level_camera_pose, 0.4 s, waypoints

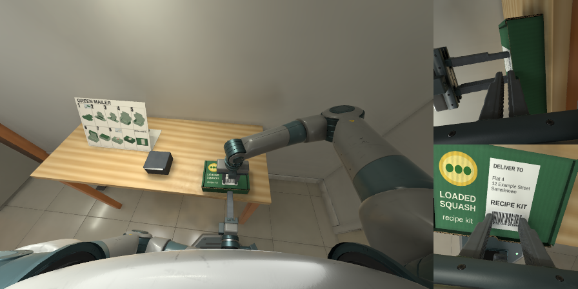R 64 670 295, 0 100 1, 100 0 -6, 46. L 60 660 222, 6 14 99, -1 99 -14, 8. Base. Head 0 52. Camera 1570, 0 79 61, 100 0 0
R516667324500600501600500494046 L515665306506514599499599486008 B500500500 E500500

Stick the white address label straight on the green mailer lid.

R516667323500600500600500494046 L515665306506514599499599486009
